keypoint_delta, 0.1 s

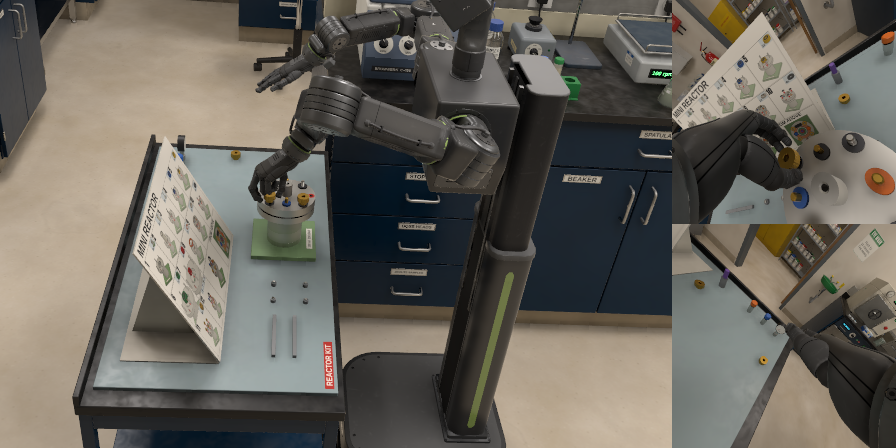R -42 938 1904, 0 100 1, -100 0 -5, 23, tips 46 87 62, 23 120 82, 4 126 90, -15 122 82, -33 103 72. L -68 978 1494, 1 100 1, 94 -2 34, 31, tips 13 -18 105, 20 -61 105, 5 -62 105, -9 -34 55, -18 -33 50. Base. Camera 1146, 5 57 82, 100 -8 0

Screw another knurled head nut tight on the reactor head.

R501500500504500501495500501t500500500i500500500m500503496r500500500l500499500 L501498501474502512525500480t500494500i500505500m500505500r500500500l500500500 B500500500
